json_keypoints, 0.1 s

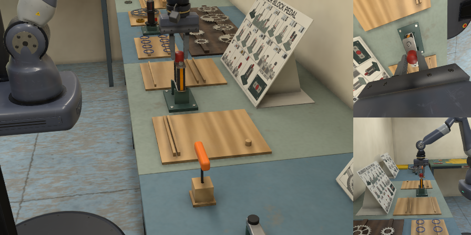R 482 15 1007, 0 0 -100, -100 -1 0, 27. Base. Camera 295 -1205 1456, 13 87 -47, 99 -15 -2
{"arm": {"points": [482.1, 15.7, 1127.2, 505.5, 15.7, 1007.3, 458.9, 15.3, 1007.2]}, "base": [0.0, 0.0, 0.000]}

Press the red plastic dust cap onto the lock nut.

{"arm": {"points": [481.5, 16.1, 1125.0, 501.2, 16.0, 1005.0, 461.8, 15.7, 1005.0]}, "base": [0.1, 0.0, 0.000]}
